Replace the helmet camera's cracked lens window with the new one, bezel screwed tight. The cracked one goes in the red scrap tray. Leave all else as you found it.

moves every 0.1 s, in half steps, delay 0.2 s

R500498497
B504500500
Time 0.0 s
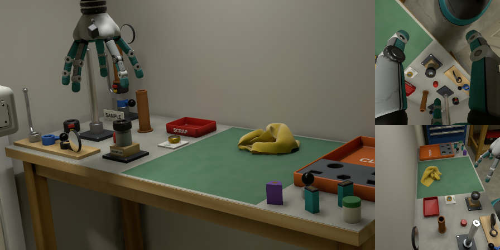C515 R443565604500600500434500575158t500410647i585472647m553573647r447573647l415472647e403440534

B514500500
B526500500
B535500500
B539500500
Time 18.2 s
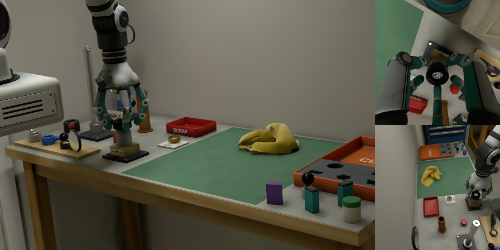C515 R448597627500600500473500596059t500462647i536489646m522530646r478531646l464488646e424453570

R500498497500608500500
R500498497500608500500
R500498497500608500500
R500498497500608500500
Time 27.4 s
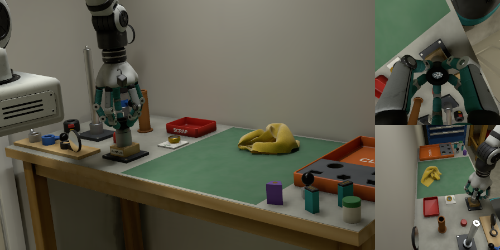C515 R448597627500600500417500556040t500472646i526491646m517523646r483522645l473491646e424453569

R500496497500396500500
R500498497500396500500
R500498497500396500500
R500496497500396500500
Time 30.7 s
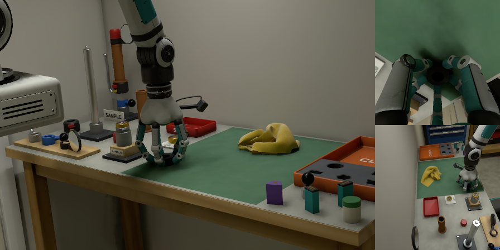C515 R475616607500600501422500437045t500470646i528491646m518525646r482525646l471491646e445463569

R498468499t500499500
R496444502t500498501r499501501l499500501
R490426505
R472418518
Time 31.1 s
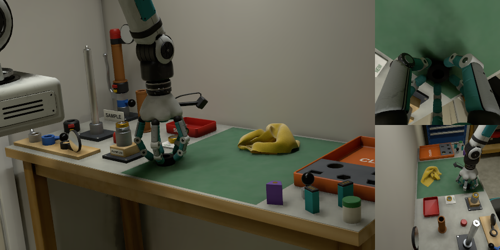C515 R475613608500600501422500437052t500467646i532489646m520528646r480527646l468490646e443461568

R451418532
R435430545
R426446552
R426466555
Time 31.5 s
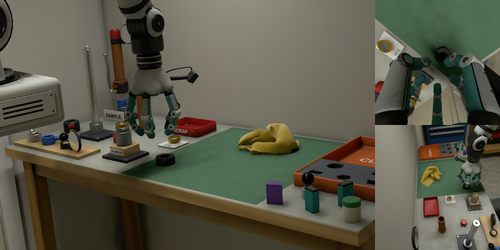C515 R469597612500600501422501437053t500465647i533489646m520528646r479528647l467490647e434452562

R429482552
R445496540
R462506526
R481506513
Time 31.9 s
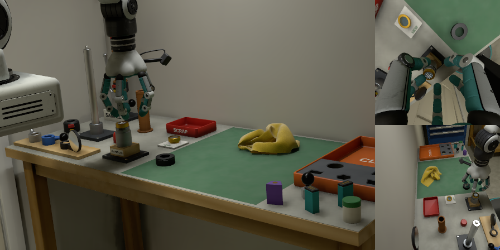C515 R453589623500600500422500437053t500465647i533489646m520528646r479528647l467490647e424449563

hold
R500498497500500500500
hold
hold
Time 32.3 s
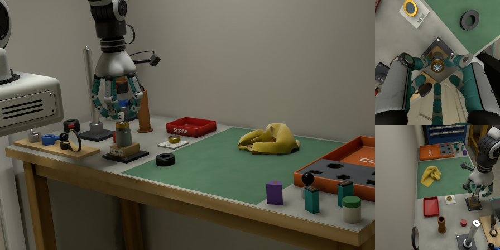C515 R448590627500600500422500437053t500465647i533489646m520528646r479528647l467490647e423450566

R500514497t500502500r501499500l502500500
R500530497t500505500i497501501m498497501r503496500l505501500
R500536497t500508500i494502501m496494501r505493500l508502500
R500528497t500510500i490503500m494491500r507491500l510503500
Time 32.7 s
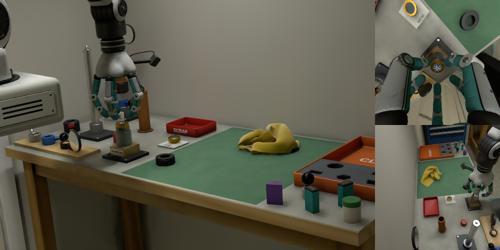C515 R448591627500600500422500437053t500466647i533489646m520528646r480528647l468490647e423450566

R500514497t500508500i489504500m493490500r507491500
Rt500506499i494502499m496495499r504495499l506502499
Rt500501500i495502500m497495500r503496500l505502500
Rt500503498i497501498m498497498r503496498l504501498
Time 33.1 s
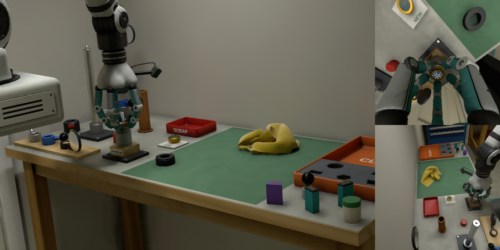C515 R448598627500600500422500437033t500476647i525492647m515521647r486520647l477492647e424453570

Rt500507497i493503496m495493496r505492496l508503496
Rt500510495i488504494m492490493r508489493l512504493
Rr508489493
R501490496
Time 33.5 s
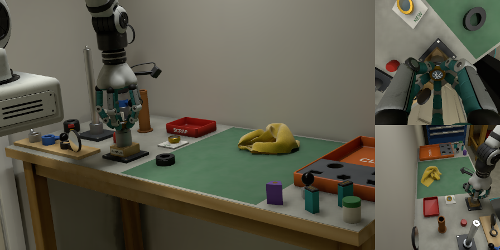C515 R448598627500600500422500437029t500477647i522493646m513518647r487518647l479493647e424453570

R504480498
R512474508500504500500
R521476521500510500500
R540486542500516500500
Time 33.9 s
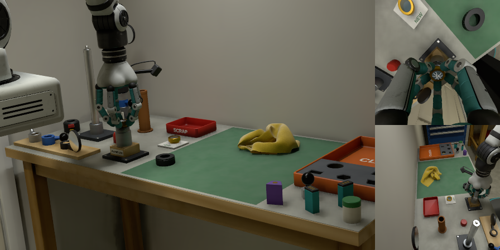C515 R449596627500600500422500437028t500478646i521493646m513517646r487517647l479493646e424453569

R556496561500518500500
R567506573500518500500
R571510577500520500500
R573516578500520500500
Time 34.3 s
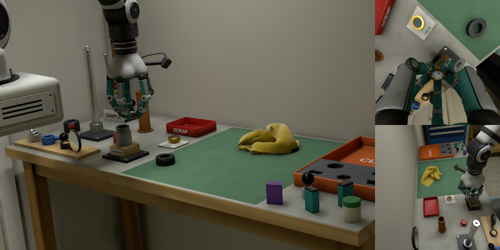C515 R456593636500600500416500445028t500478646i521493646m513517646r488517647l480493646e427456572

R573518578501520498500
R572522575503520500500
R572524573503520500500
R566526567501520498500
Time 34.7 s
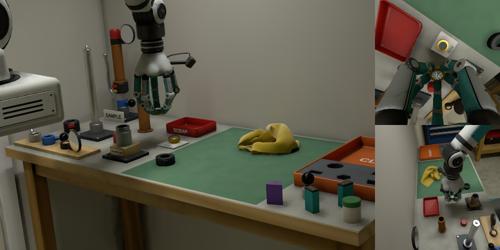C515 R472597653500600499409499458028t500478646i521493646m513517646r488517647l480493646e435470582

R558526561501518498500
R543524545501514498500
R528518526501512498500
R512508510
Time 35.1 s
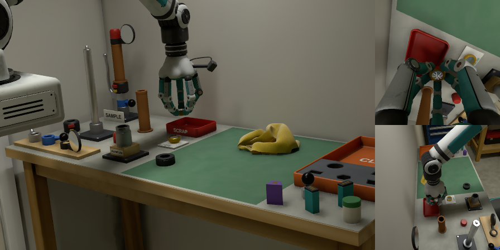C515 R486602669499600499404499471028t500478646i521493646m513517646r488517647l479493646e443490590

hold
R498498499
hold
R498500499
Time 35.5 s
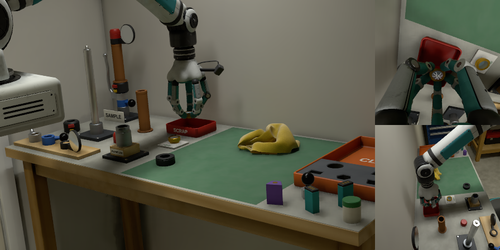C515 R490605673500600500403500477028t500478646i521493646m513517646r488517647l479493646e444498592

R500508503
R502516507
R502524507
R502526504t500506497i492502496m495493496r506492495l508503496
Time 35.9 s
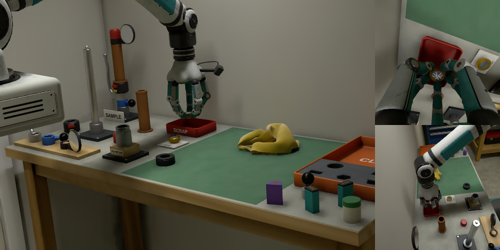C515 R490606673500600500403500476028t500478646i521493646m513517646r488517647l479493646e444499592

R500524500t500502499i497501499m498498499r502497499l503501499
R500518497t500499500i501500500m500501500r499500500l499500500
R498510496r500501500
Rt500499500i501500500m500501500r500501500
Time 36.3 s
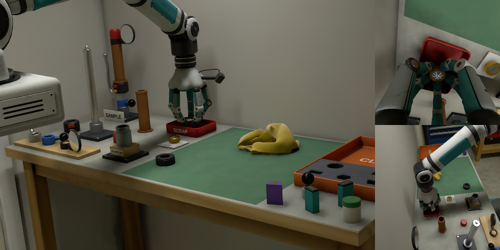C515 R490612675500600500403500476028t500477646i521493646m513518646r487517647l479493646e445506594

Rm501501500r500501500l499500500
Rt500497500i503499500m502502500r498502500l497499500
Rm502502499r498503499
R500492497t500499500i501499500m501501500r499501500l499499500
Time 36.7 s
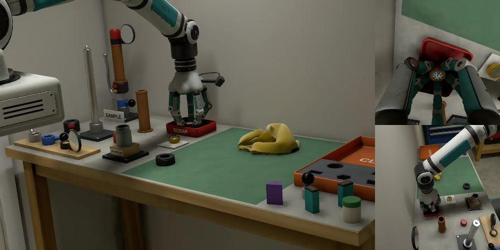C515 R490614675500600500403500476032t500476647i523493647m514519647r487519647l478493647e445506594

R500476497t500496500i504499500m502503500r497504500l496499500
R498460490t500493500i507498500m504506500r495506500l493498500
R491456474t500492500i508498500m505507500r495507500l492498500
R484460454
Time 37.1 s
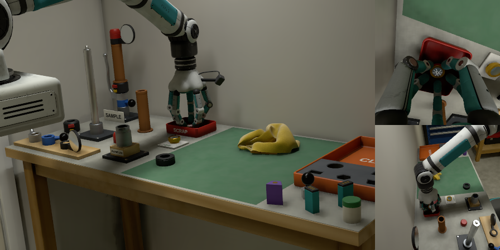C515 R490612675500600500403500476037t500473647i525492647m516521647r485521647l475492647e445505594

R475468431i503499500
R466476413
R465486406
R466496410
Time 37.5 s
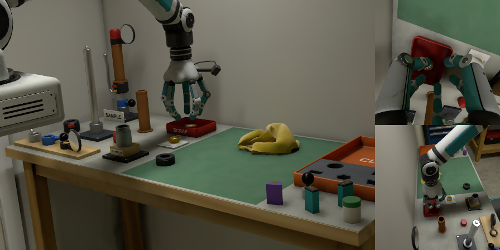C515 R487604666500600500403500476053t500465647i533490647m520528647r480528647l468490647e443489589

R475506431
R484510454
R492508475
hold
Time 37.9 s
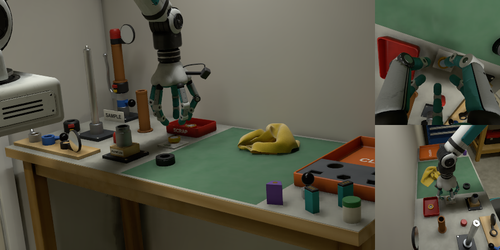C515 R480603649500600501403500476054t500465647i533490647m521528647r480528647l467490647e440473582

hold
hold
R500510497t500503500i497501500m498497500r502497500l503501500
R501524498t500503499i496501499m497496499r503495498l505501499
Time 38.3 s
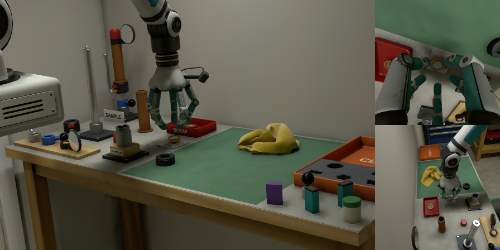C515 R479604646500600500403500476054t500465647i533490647m521528647r480528647l467490647e440472581

R500534497t500501500i499500500m499499500r501498500l501500500
R500538497t500503500i497501500m498498500r502498500l503501500
R500532497t500506500i495502500m497496500r503496500l505502500
R500524497t500509500i491503500m495493500r505493500l509503500
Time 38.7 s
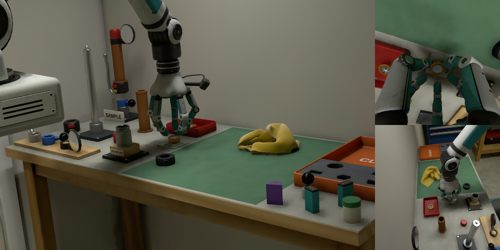C515 R479610646500600500403500476048t500468646i531490646m519525646r482525646l470490646e441475582

R500510497t500510500i490503500m494491500l510503500
Rt500502499i496501498m497496498r503496498l505502498
Rt500500501i499500500m500499500r501499500l501500500
Rt500501499i499500499m499499499r501499499l502501499
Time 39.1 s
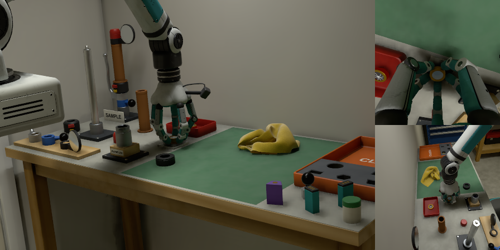C515 R479615646500600500403500476031t500477647i522493647m514519647r486520647l478493647e442479584

Rt500505499i494502498m496494498r504495498l507502498
Rt500508496i489504495m493490495r506491495l511504495
Rt500509496i487504494m492489494r507490494l513504494
R498484499i488504495
R497468497502498501500r507491495
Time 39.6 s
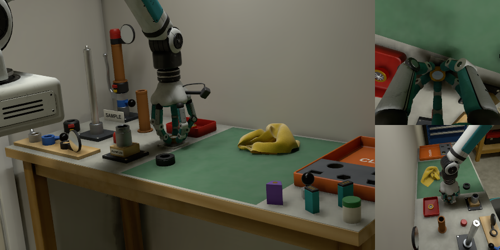C515 R479615646500600500403500476029t500478646i521493646m514518646r487518646l479493646e442479584

R488448490500488500500
R476436479500478500500
R455430469500466500500
R435436460500458500500
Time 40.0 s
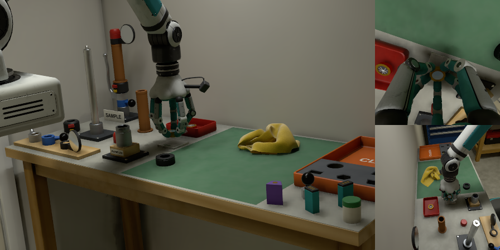C515 R478609645500600500404500473028t500479646i521493646m513518646r487518646l480493646e441474582

R421448453500454500500
R415460448500452500500
R420474449500452500500
R427486453499456502500
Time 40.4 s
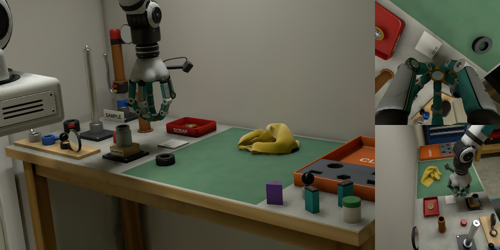C515 R466596638500600501415501447028t500479646i521493646m513518646r487518646l480493646e432460574

R446500464499462502500
R466506476499470502500
R482504487499482502500
R494500495
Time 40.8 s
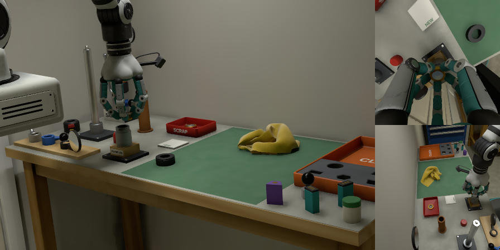C515 R451593629500600501437501423028t500479646i521493646m513518646r487518646l480493646e424452568

hold
hold
R500508497
R500516497
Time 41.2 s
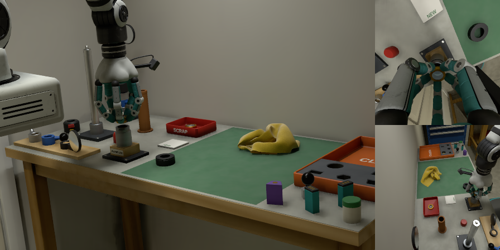C515 R448594627500600500443500418028t500479646i521493646m513518646r487518646l480493646e424452568

R500516497
R501510498
R500510497
R500510497
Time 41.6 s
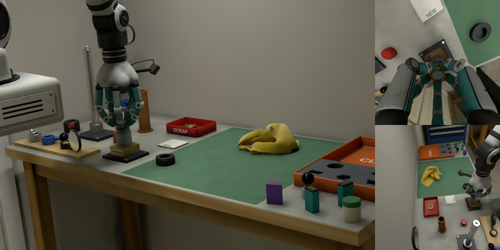C515 R448597627500600500443500418028t500479646i521493646m513518646r487518646l480493646e424453569

hold
hold
Rt500504498i494502497m496495497r504496497l506503497
R500500497t500501500i499500500m500499500r500499500l501500500
Rt500499500i501500500m500501500r500501500l499500500
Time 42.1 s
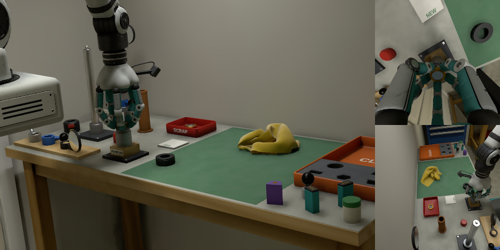C515 R448598627500600500443500418030t500478646i521493646m514518646r486518646l479493647e425454570

Rt500499500m500501500
Rt500499500i501500500m500501500r500501500l499500500
R500496497t500501500i499500500m500499500r500499500l501500500
R500482497t500497500i502499500m502502500r498502500l498499500
R502468494501502498500t500492500i507498500m504505500r495506500l492497500
R516464485501506498500t500488500i511496500m506508500r494509500l489496500
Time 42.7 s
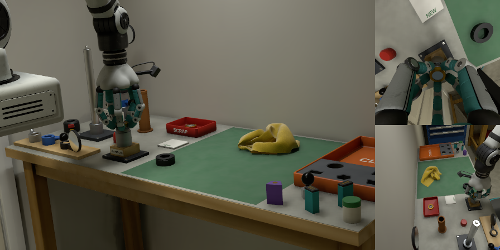C515 R448598627500600500443500418032t500477646i523493647m515519647r486519646l478493647e425454570

R532470472500512500500t500488500i512496500m507510500r493510500l488496500
R553482456499516502500t500489500i512496500m507510500r493510500l489497500
R569494444500518500500l492498500
R578510437500520500500
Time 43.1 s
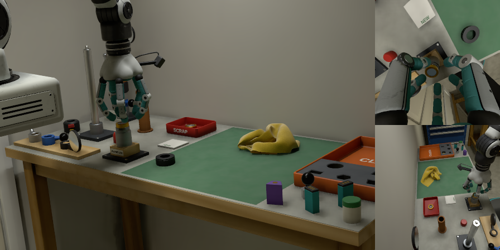C515 R453591624500600500438500421054t500464646i533489646m521528646r480528646l467489647e425450565

R576524439500520500500
R563542448500518500500m500501500
R548552459500516500500
R528548477498512499500
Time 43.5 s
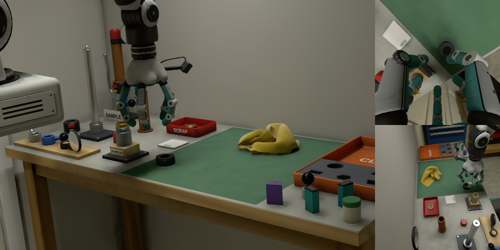C515 R469595612499600500428500431067t500459646i539487646m524533646r476533646l461487647e432450561

R513536488500508497500
R504520495
hold
R500498497
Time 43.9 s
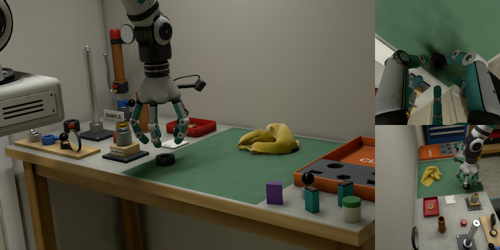C515 R475605608500600500422500437067t500459646i539487646m524533646r476534646l461487647e440456564

hold
R500500497t500501500i499501500m499499500r501499500l502501500
R500512497m500499500l501500500
R498526496t500503500i495502499m497496499r503496500l506502499
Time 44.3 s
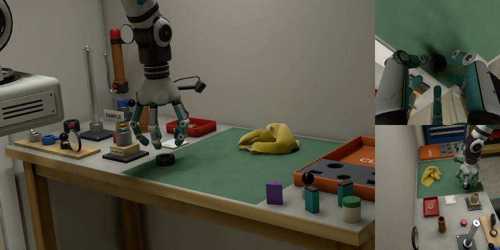C515 R475605607500600500422500437067t500459646i539487646m524533646r476534646l461487647e440456564

R498538496t500501500i499500500m499499500r500500501l501500500
R500542497t500503500i497501500m498497500r502498500l503501500
R501538496t500506500i495502500m497495500r503496500l505502500
R501526496t500509500i491503500m495493500r505493500l508503500
